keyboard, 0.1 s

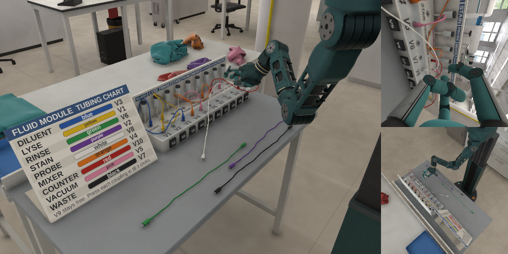R 163 541 1223, -64 42 64, 5 -81 59, 28, tips 0 30 106, 16 9 152, -16 9 152. Base. Camera 1625, 0 54 84, 100 0 0

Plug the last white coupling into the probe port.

> a7 s14 k2 e2 j2 x1
